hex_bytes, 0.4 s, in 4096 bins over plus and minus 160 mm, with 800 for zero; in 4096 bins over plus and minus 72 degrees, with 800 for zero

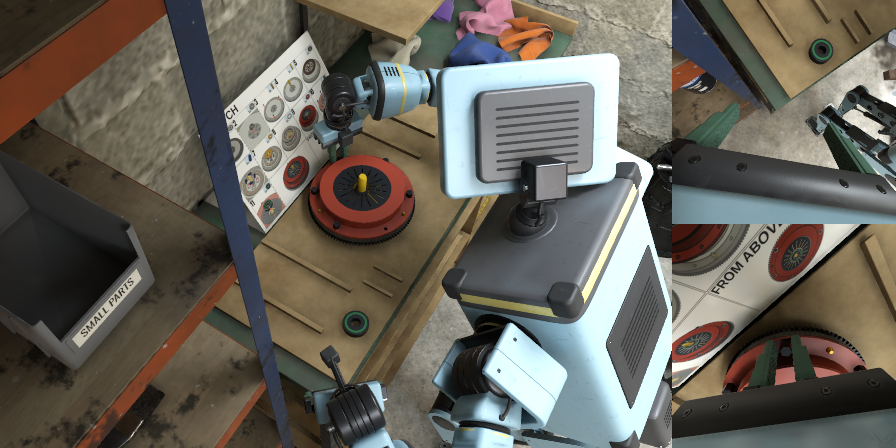R 5 1166 1022, 0 100 0, 86 0 51, 20. L 11 1083 381, -9 88 47, 98 0 19, 110. Base. Camera 1237, 0 82 57, 100 0 0

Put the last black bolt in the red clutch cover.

7E780B6F0800800800C7C800800800800800800000800800800
